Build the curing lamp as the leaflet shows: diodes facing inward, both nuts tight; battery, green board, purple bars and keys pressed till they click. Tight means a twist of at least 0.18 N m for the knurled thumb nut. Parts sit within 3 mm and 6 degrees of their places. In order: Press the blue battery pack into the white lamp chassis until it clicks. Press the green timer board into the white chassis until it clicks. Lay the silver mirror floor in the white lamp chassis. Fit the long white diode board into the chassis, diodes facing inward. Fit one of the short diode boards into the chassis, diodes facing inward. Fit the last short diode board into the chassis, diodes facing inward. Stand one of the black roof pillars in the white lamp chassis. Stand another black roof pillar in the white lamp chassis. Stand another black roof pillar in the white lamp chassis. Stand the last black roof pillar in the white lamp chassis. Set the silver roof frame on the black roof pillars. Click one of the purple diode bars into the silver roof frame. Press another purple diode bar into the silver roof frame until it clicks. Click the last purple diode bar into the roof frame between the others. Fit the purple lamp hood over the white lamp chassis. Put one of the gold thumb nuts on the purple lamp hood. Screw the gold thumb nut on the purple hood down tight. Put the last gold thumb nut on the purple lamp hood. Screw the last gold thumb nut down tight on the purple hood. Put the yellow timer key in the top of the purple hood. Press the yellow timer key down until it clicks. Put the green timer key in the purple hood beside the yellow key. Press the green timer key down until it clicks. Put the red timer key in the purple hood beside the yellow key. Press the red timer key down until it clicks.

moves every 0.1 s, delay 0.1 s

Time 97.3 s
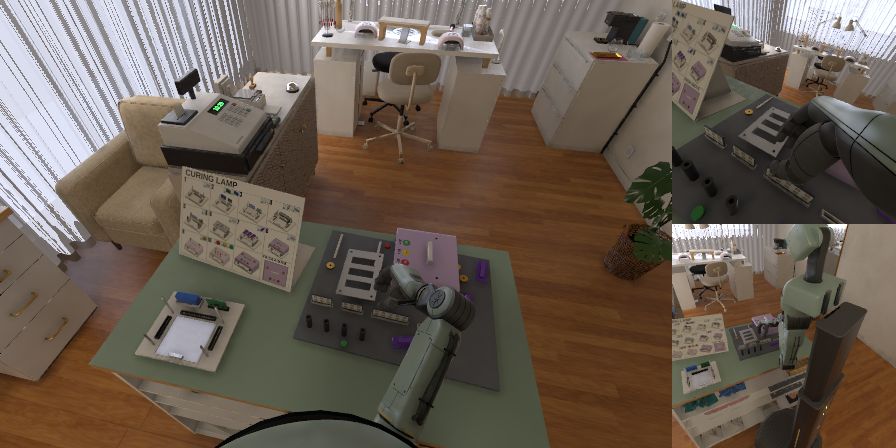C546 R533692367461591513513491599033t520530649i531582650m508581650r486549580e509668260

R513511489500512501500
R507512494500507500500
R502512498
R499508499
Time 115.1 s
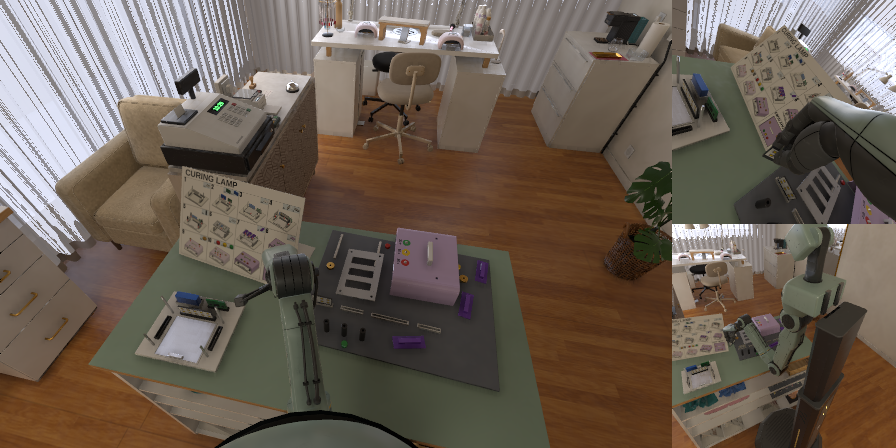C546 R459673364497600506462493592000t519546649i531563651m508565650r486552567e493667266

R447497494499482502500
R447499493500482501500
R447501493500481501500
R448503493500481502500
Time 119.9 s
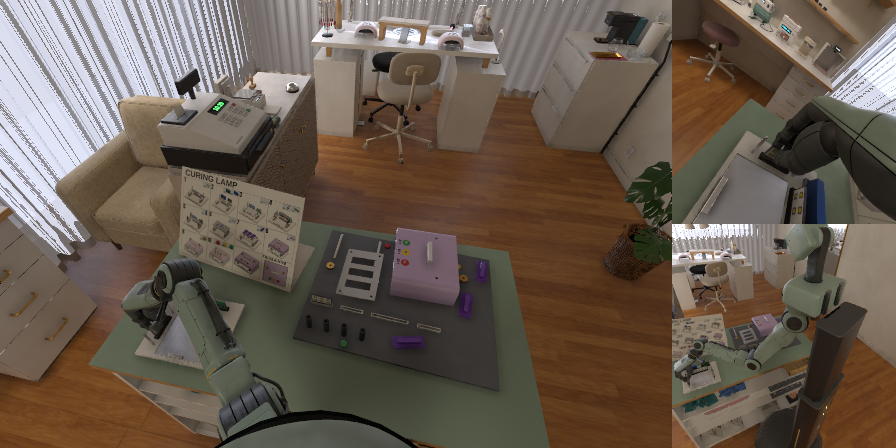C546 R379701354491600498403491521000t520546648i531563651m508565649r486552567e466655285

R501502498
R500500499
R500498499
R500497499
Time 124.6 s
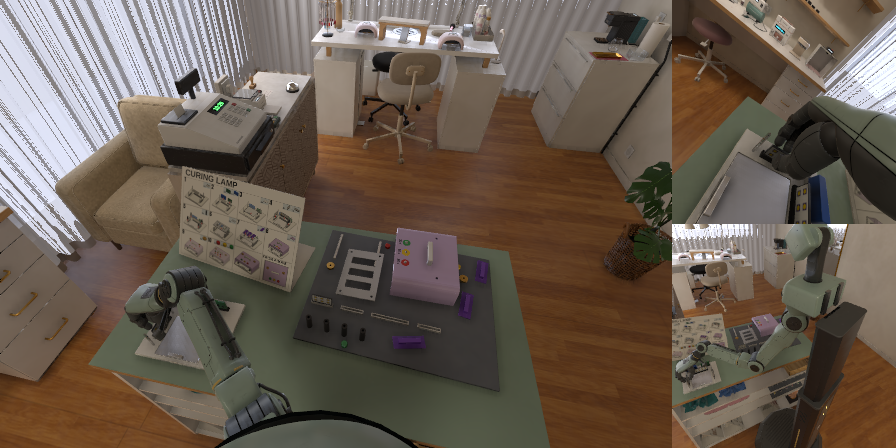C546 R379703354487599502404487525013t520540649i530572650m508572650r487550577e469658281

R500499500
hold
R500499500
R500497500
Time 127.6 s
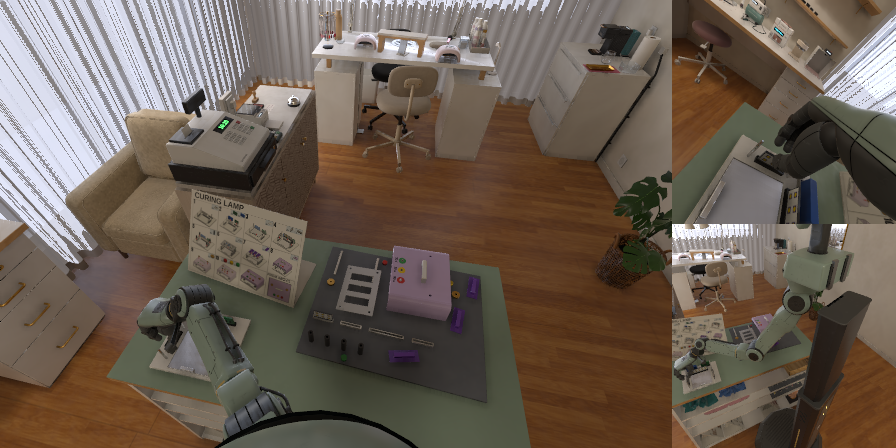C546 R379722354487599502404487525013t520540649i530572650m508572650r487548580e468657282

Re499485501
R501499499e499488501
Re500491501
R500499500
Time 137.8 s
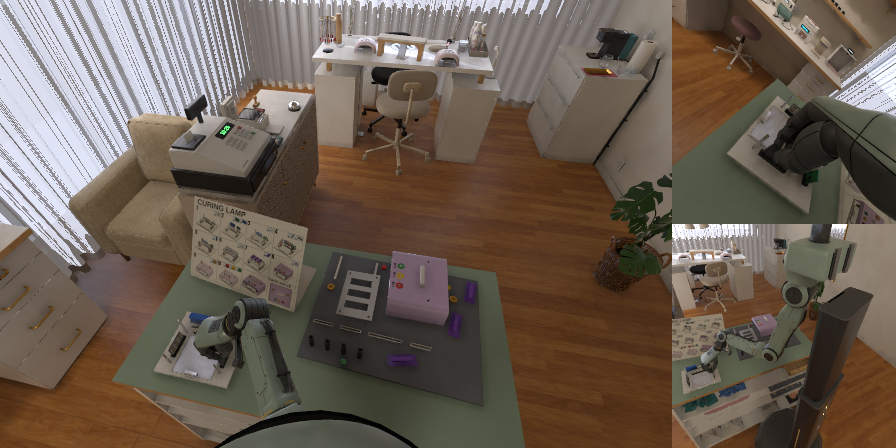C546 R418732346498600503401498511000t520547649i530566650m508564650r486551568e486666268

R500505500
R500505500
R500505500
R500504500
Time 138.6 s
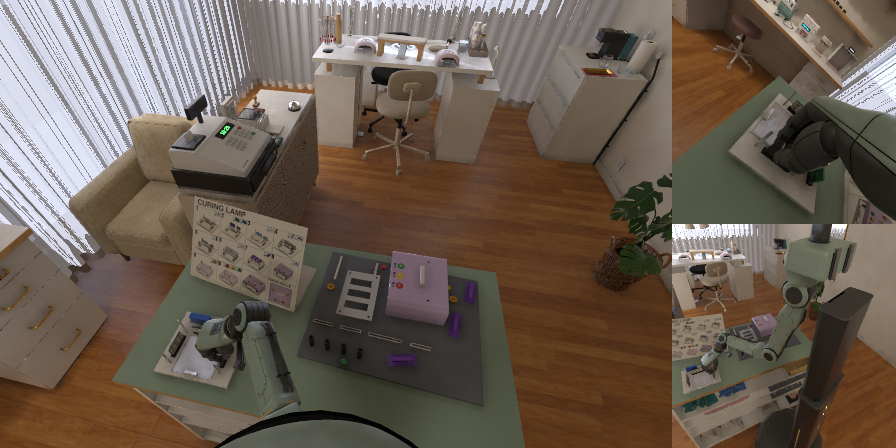C546 R418734346498600503401498511000t520547649i530566650m508564650r486551568e486666269

R500499500
hold
hold
hold
Rt501507498i500496499m499495498
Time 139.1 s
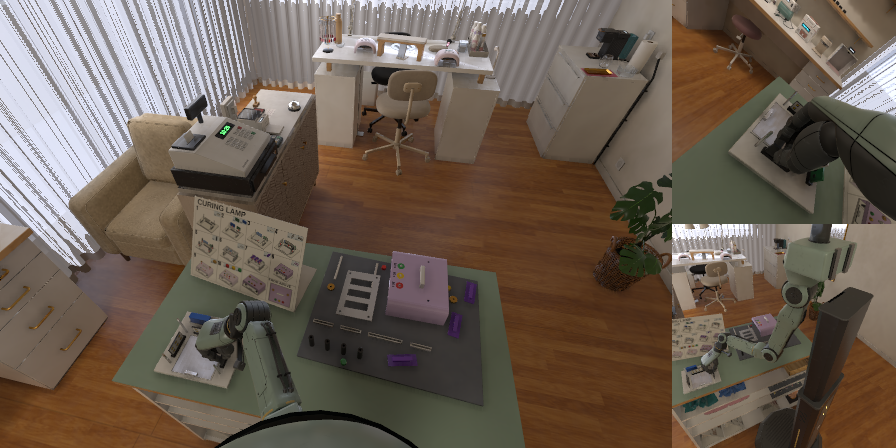C546 R418734346498600503401497511000t520547649i530566650m508564650r486551568e486666269

Rt501500500i500499500m500499500
Rt500499500i500501500m500501500
hold
Rt500500499i500501499m500501499
Rt500499500i500502500m500501500
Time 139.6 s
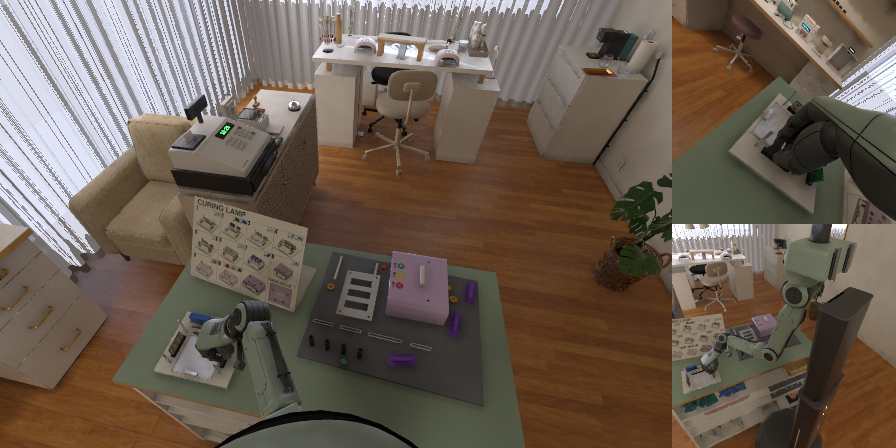C546 R418734346498600503401498511003t520545649i531568650m508566650r486551568e486666269

Rt500495500i500505500m500506500r500500501
Rt499491500i500508500m500510500r500498505
Rt500489500i500511500m500512500r500499506
Rt500489500i500512500m500512500r500499506
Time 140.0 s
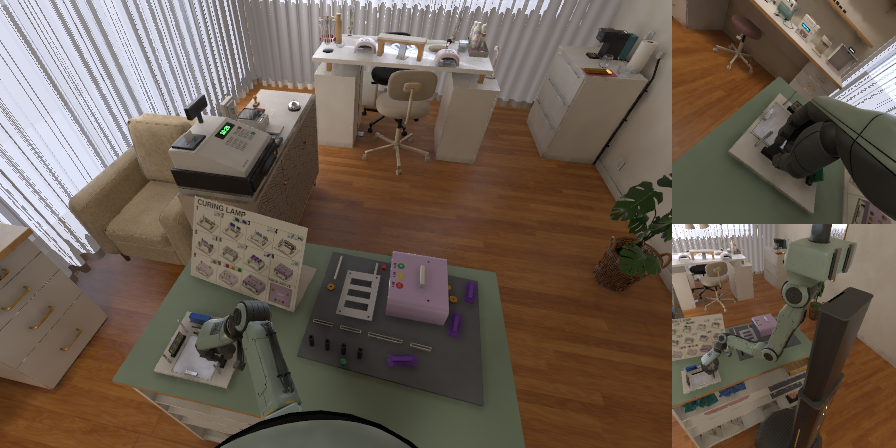C546 R418734346498600503401498511019t519537649i531576650m508575650r487550572e486666269

Rt500489500i500512500m500511500r500499506
Ri500507500m500507500r500499505
Ri500502500r500499504
hold
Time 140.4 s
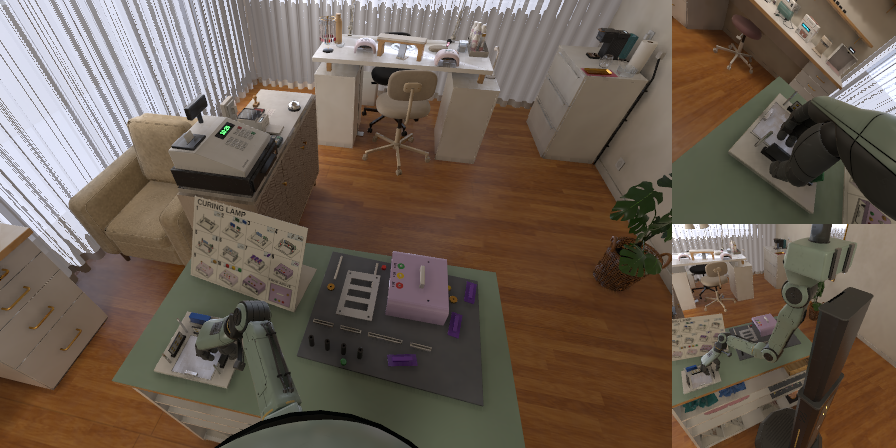C546 R418734346498600503401498511040t519527649i531586650m508585650r487549578e486666269

hold
Rr500500501
R500499500
hold
R500496500
R500491500
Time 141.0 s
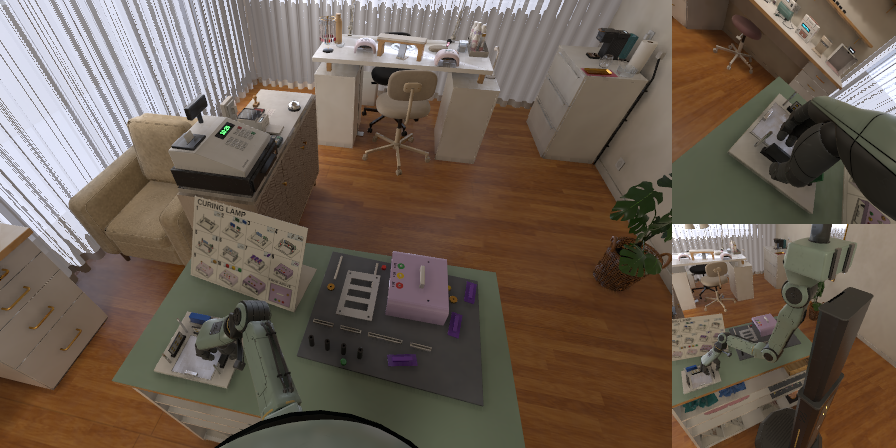C546 R418734346498600503401498511040t519526649i531585650m508586650r487549580e486666269

R502484500
R505478501
R513476503500499500500
R526478505499497500500
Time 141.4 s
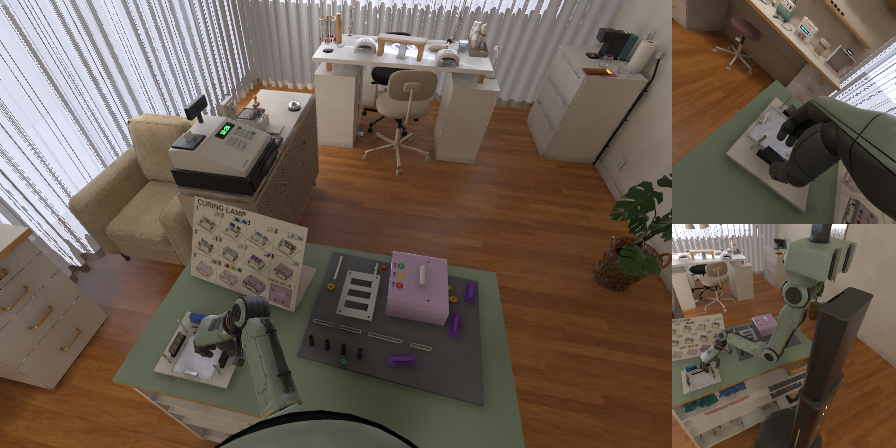C546 R419726346498600503401497511040t519526649i531585650m508586650r487549580e487666268

R540484508499496500500
R552492511499496501500
R559498512499496501500
R561500513499495500500
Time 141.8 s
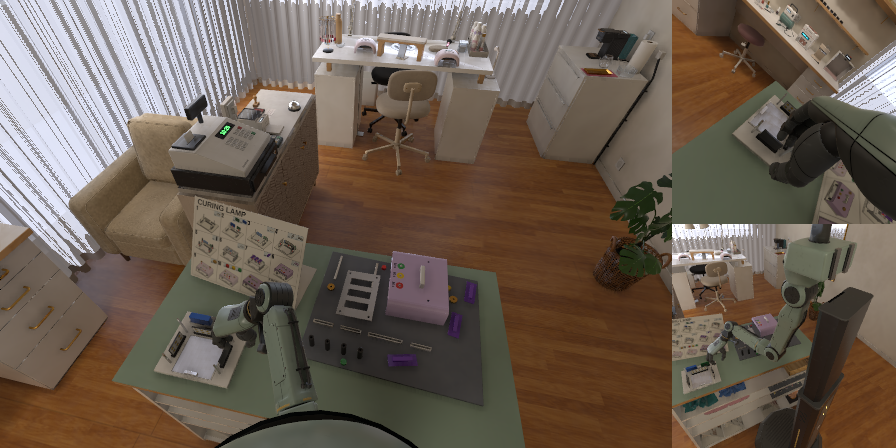C546 R438720350496600503400496506040t519526649i531585650m508586650r487549580e493666269

R560501513499495500500
R559502513498495500500
R555503511498496500500
R548503510499496499500
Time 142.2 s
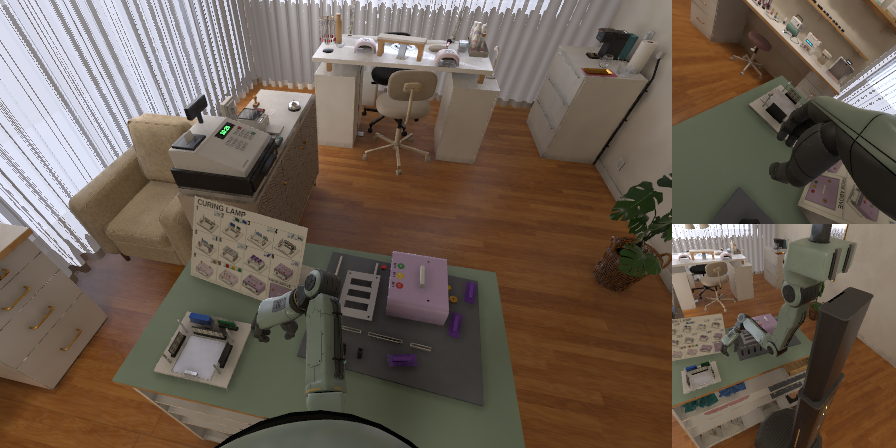C546 R464720355494600501400494499040t519526649i531585650m508586650r487549580e499664275

R539504508499497499500
R531504507499498499500
R521505504500498499500
R510508502
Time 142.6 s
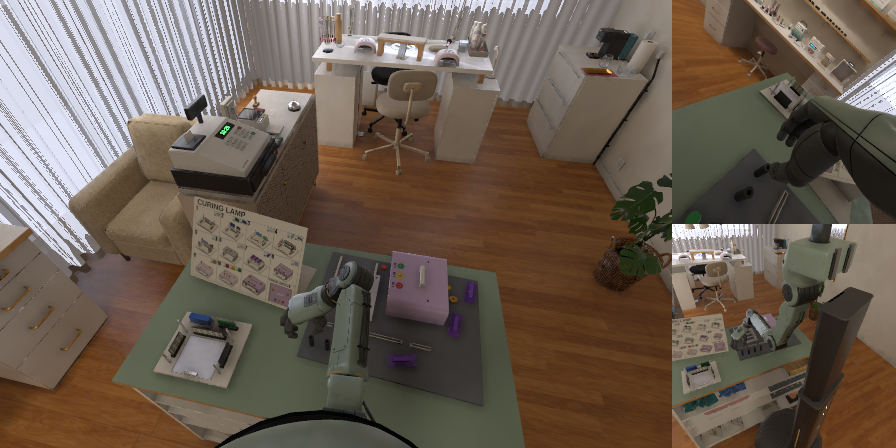C546 R480722359494600500400494495040t519526649i531585650m508586650r487549580e503662281

R503508500
hold
R500500500500500500500
hold
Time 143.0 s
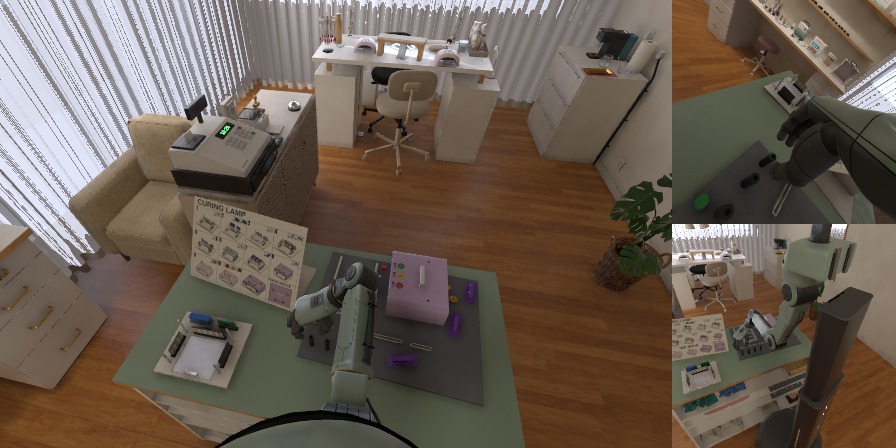C546 R482724359494600500400494494040t519526649i531585650m508586650r487549580e503662281

hold
R500508501t500502500m500498500
R499516502t500505500i500496500m500495500
R499518501m500495500
R500515501t500505500i500496500m500495500
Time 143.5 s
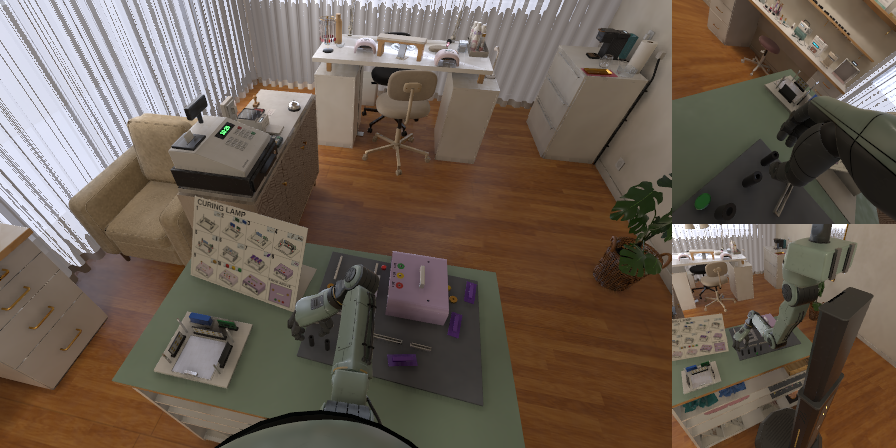C546 R481729359494600500400494494035t519529649i531584650m508583650r487549580e503662282

R501511500t500504500i500496500m500495500
R500508499t500504500i500496500m500495500
Rt500504500i500496500m500495500
R500501500t500504500i500496500m500495500
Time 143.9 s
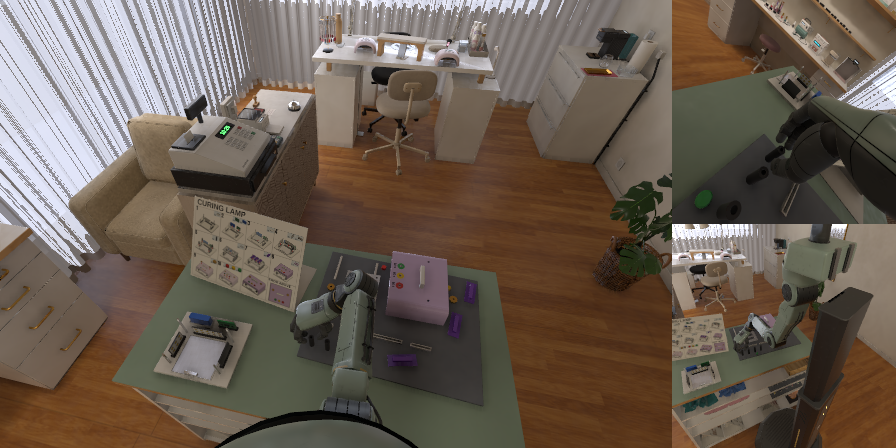C546 R481734359494600500400494494024t520534649i531578650m508576650r487549580e503661283

Rt500504500i500496500m500495500
Rt500504500i500496500m500495500
Rt500504500i500496500m500495500
Rt500504500i500496500m500495500
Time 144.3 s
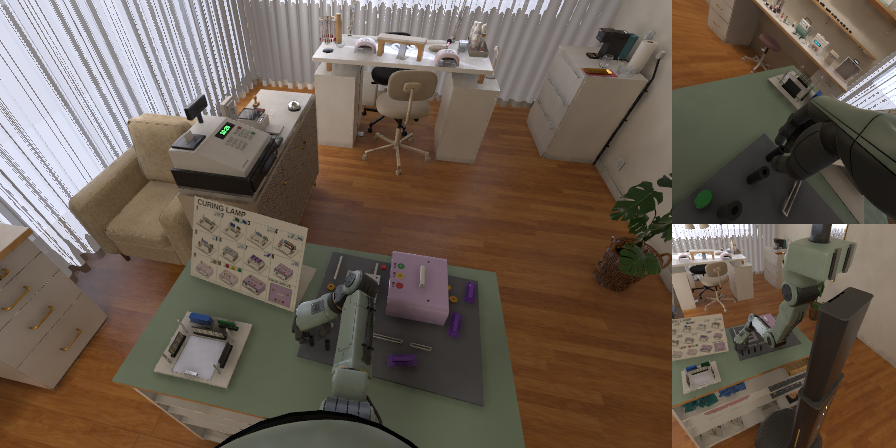C546 R482734359494600500400494494014t520539649i531574650m508570650r487549580e504661283

Rt500504500i500496500m500495500
Rt500504500i500496500m500494500
R500498500t500501500i500501500m500499500
R500495500t500507498i499498499m500497498r500500499
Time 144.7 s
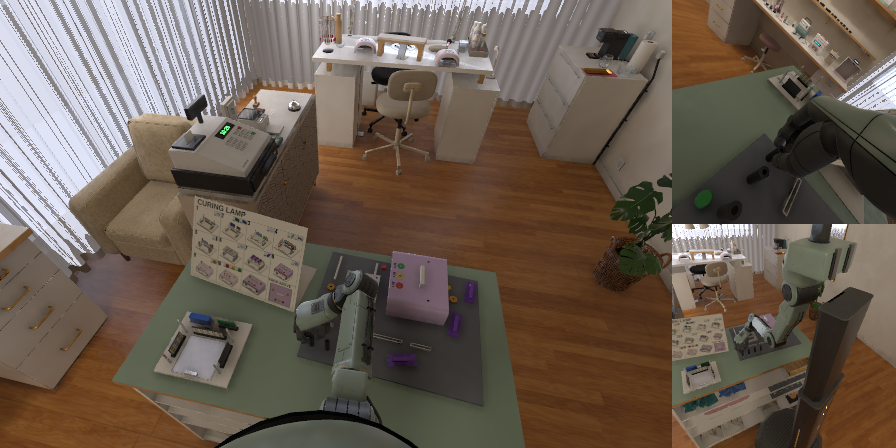C546 R482734359494600500400494494007t520542649i531570650m508565651r487549580e504661283

R500493500t501514495i499494497m499496496r500500496
R500491500t501512496i499494498
R500490500t501512496i499493498m500495498r500500496
R500491500i498492498r500500497
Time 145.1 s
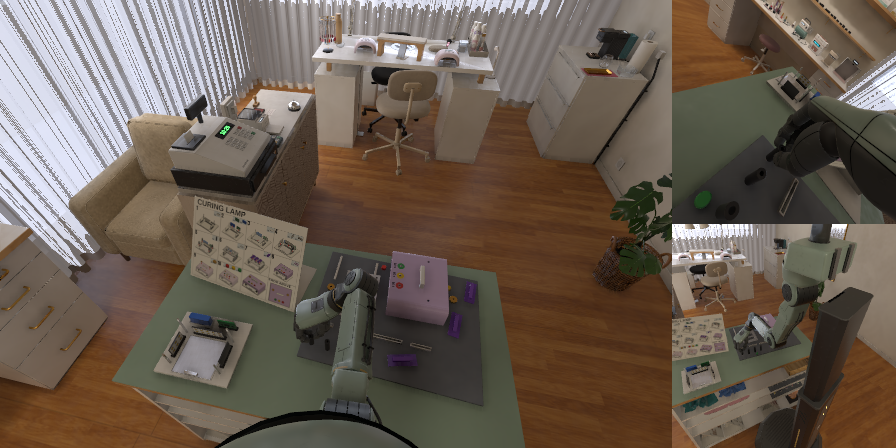C546 R482730359494600500400494494004t520545648i531571650m507564648r487549576e503662282

R500494500r500500497
Ri498491497r500500497
Rt501512496r500501497
Rr500501497
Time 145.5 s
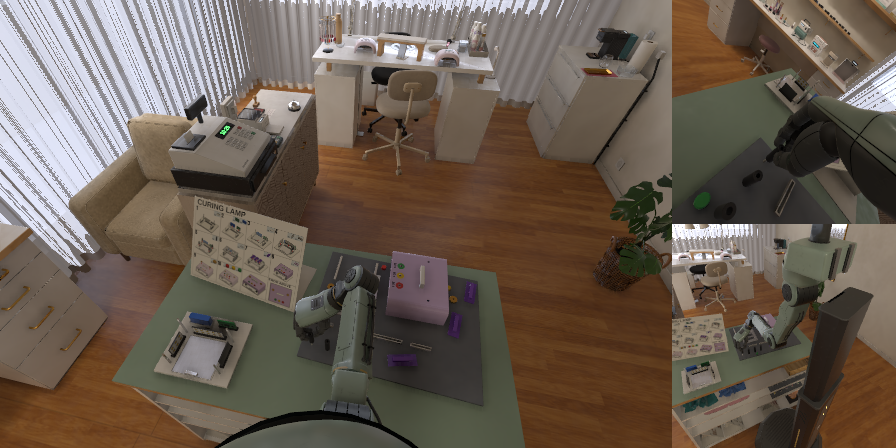C546 R482728359494600500400494494004t520545648i531571650m508563649r487549573e503662282

Rr500501497
Rt502513496i499491497r500501497
R500499500i499490497
R499495500r500501498
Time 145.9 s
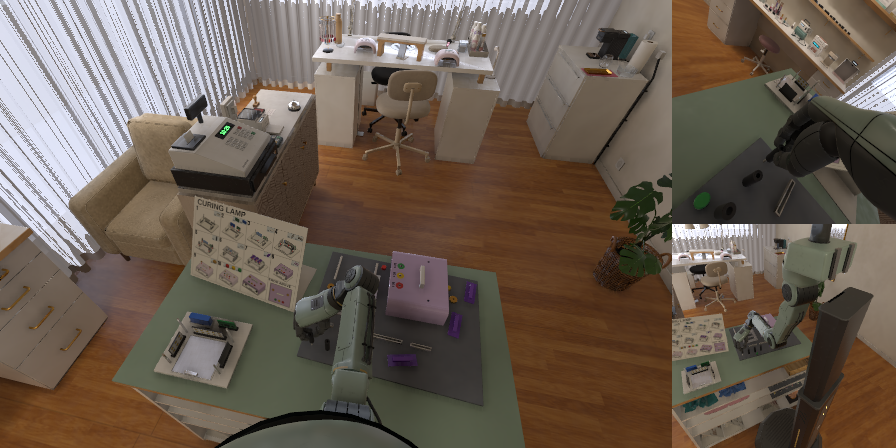C546 R482728359494600500400494494003t520545648i531571650m508563649r486550569e503662282

R498489499t502514495m499496498r500501499
R491483497
R482479494499500501500i497490496
R470478490t502515495i497489496m500495498
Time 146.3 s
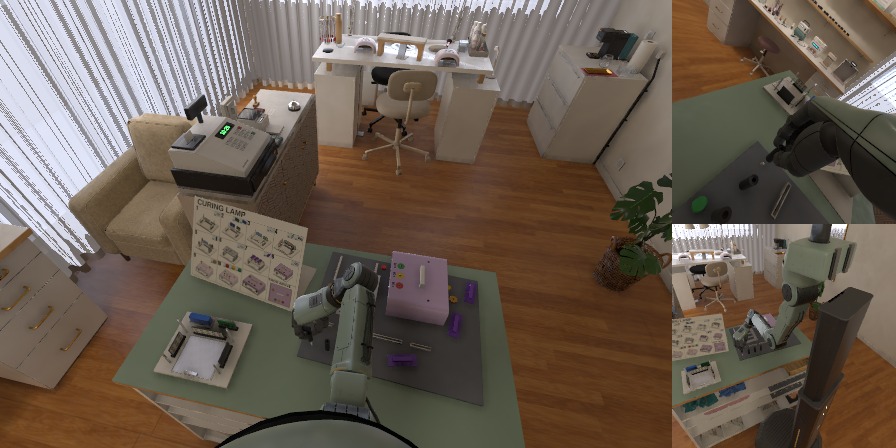C546 R479722358494600500400494494003t520545648i532571650m508563649r486551567e502663280

R459480487499500500500
R450482484499500500500m500496498
R445486482498500501500
R443489481
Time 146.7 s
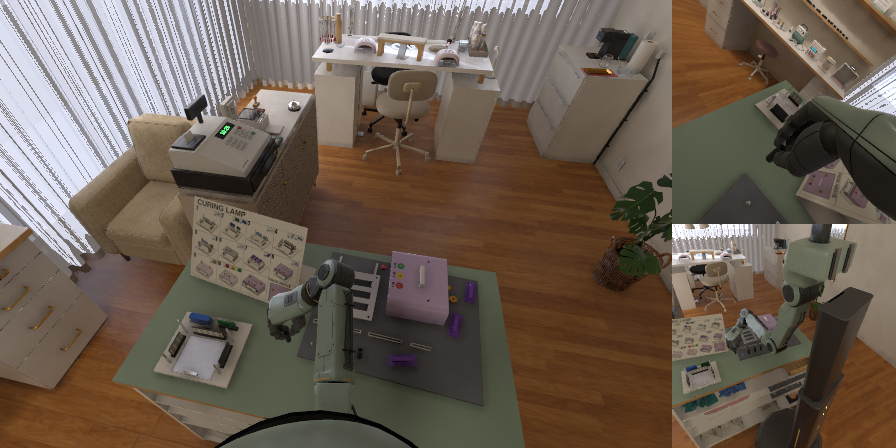C546 R460714352494600499400494494003t519545648i531571650m508562649r486551567e496665274

R443492481499500501500
R444495482499500501500
R447498483
R453501484499500502500
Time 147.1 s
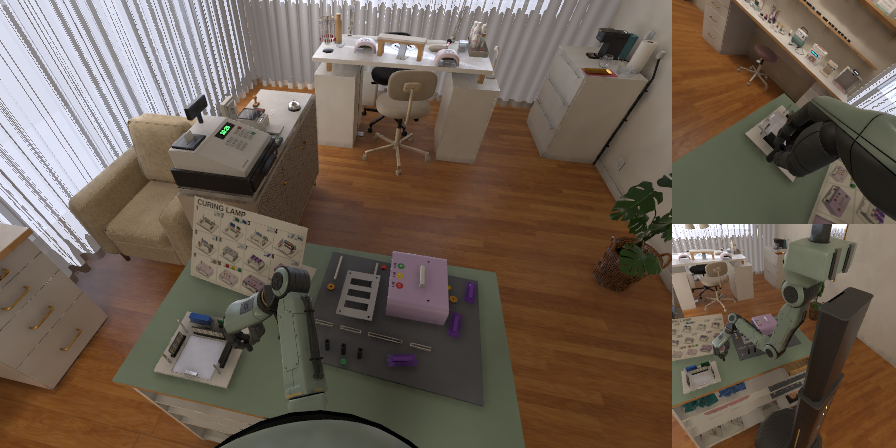C546 R435710344495600497400494494003t519545648i531571650m508562649r486551567e490666270

R459502487
R468505490499500501500
R477507493
R487509496t503515495i498488496m500497499
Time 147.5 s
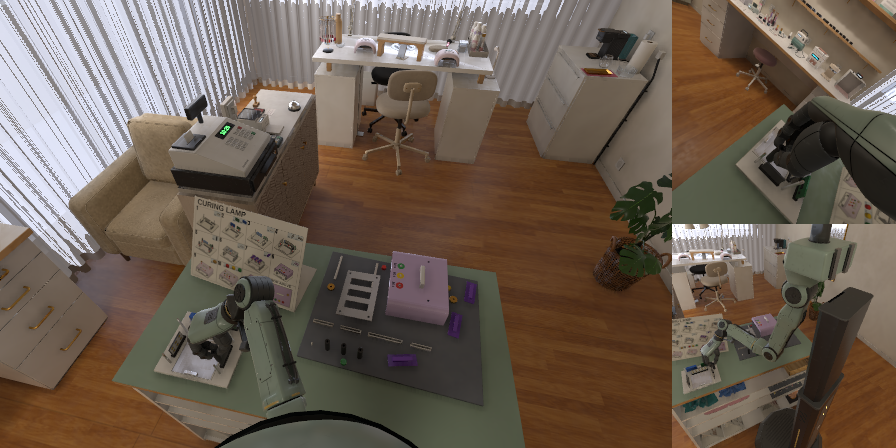C546 R418712338494600495400494494003t519545648i531571650m508562649r486551567e486666270

R496509499
R500506500
hold
hold
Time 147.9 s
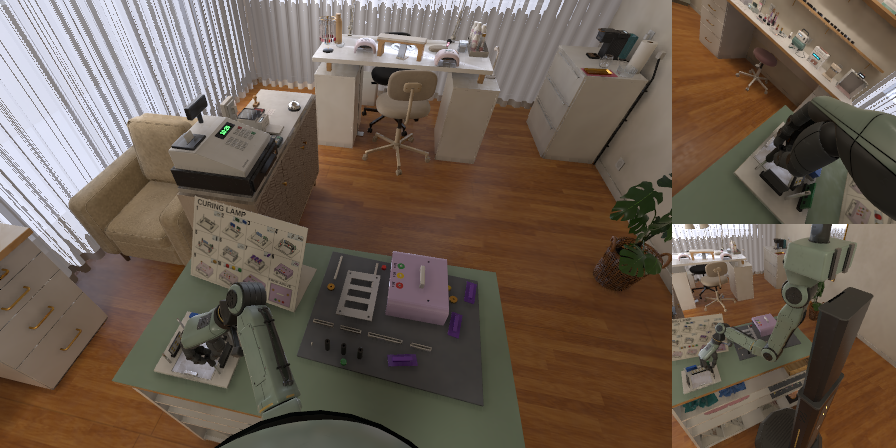C546 R416715337493600495400493494003t520545648i532570650m508563649r486551567e486666269

hold
R501501500500500501500
R502502500500500502500
R502503500
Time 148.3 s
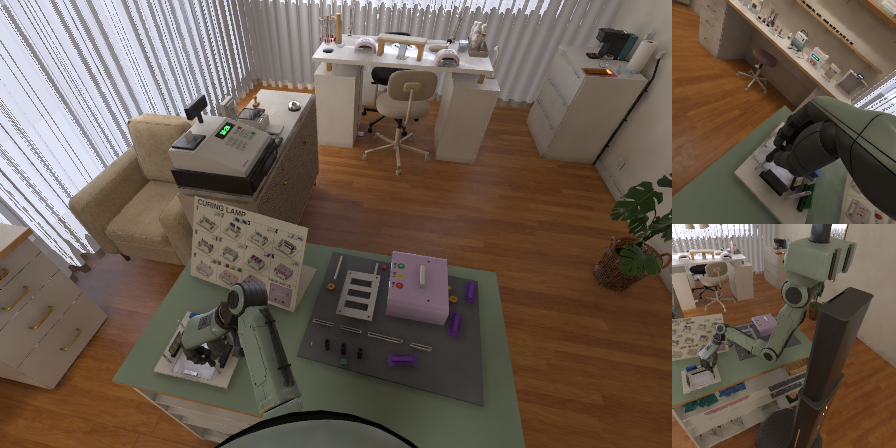C546 R416715337492600495401492494003t520545648i532570650m508563649r486551567e486666269

R501503500
R500503500
R499504500
R499504500
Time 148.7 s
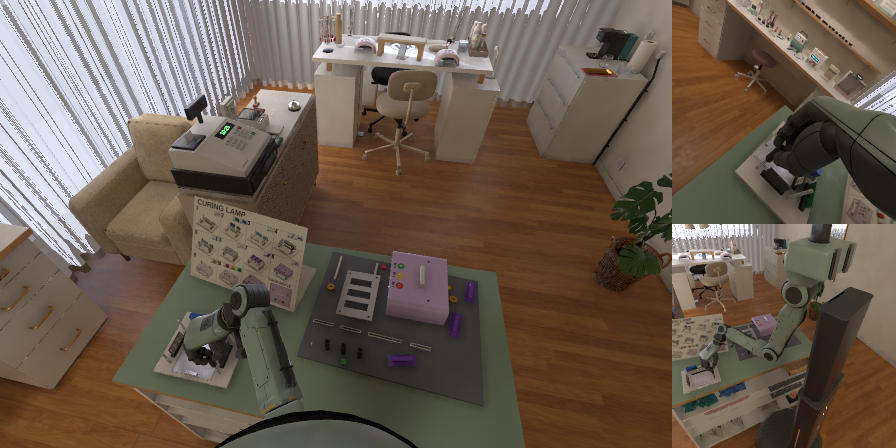C546 R416717337492600495401491494003t520545648i532570650m508563649r486551567e486666269

R500503500
Ri497487495m500497499
hold
hold
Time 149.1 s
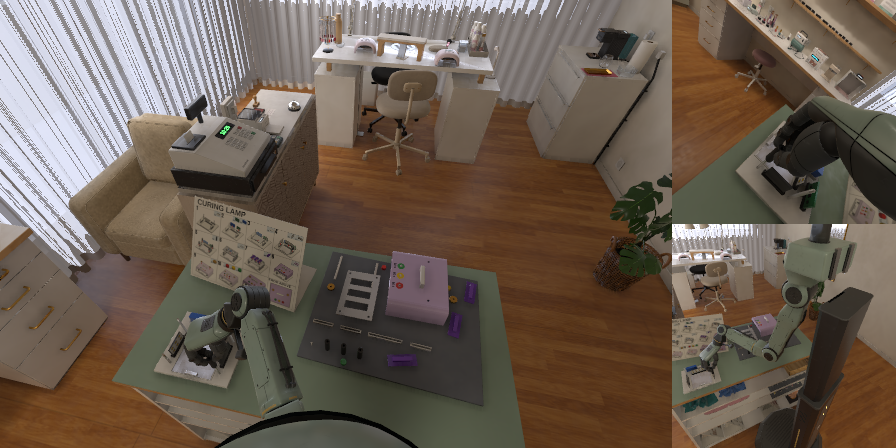C546 R416718337492600495401491494003t520545648i531570650m508563649r486551567e486666269

R500502500
R500506500
R500511500
R500515500
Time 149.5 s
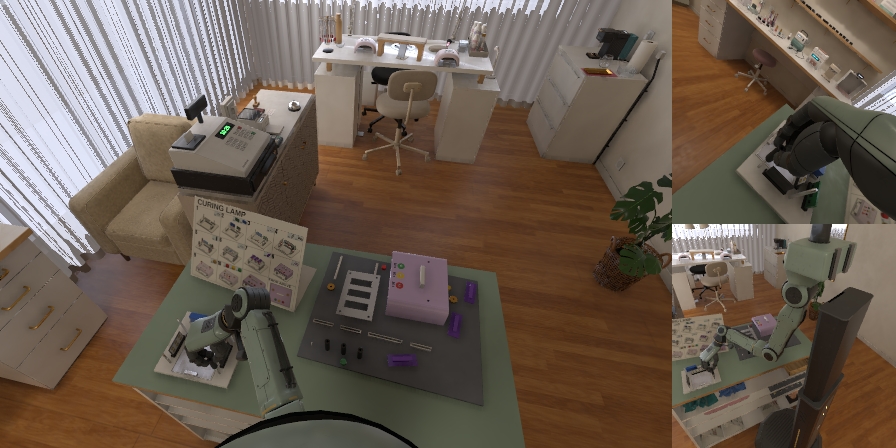C546 R416720337492600495401491494003t520545648i531570650m508563649r486551567e486666269

R500519500
R500520500501500500500
R500518500
R500514500
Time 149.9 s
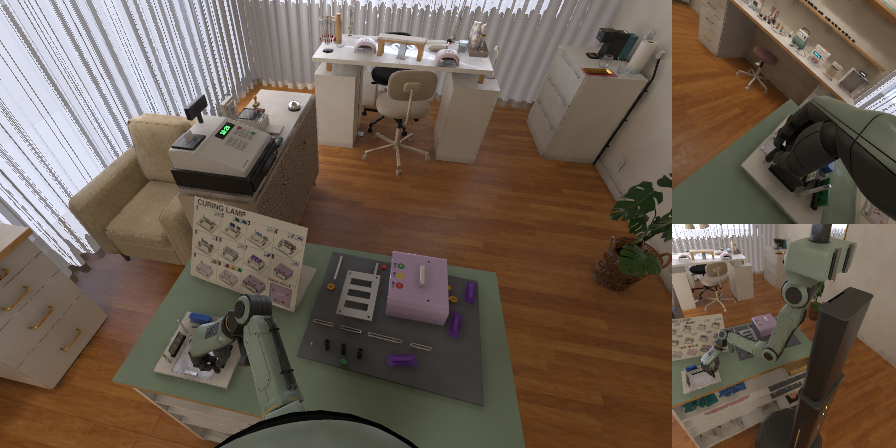C546 R416729337492600496401491494003t520545648i531570650m508563649r486551567e486666269

R501509500
R500506500
R500505500
R500503500
